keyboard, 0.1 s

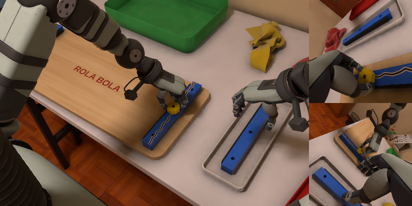R 165 563 439, -1 100 0, -80 -1 60, 58, tips 13 4 105, 18 75 105, 3 75 105, -10 75 102. L -5 663 573, -1 100 0, -100 -1 4, 18, tips 12 -18 104, 12 -59 105, 5 -38 53, -9 -36 47. Base. Camera 1485, -6 75 66, 100 8 0

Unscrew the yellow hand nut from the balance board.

L> x15
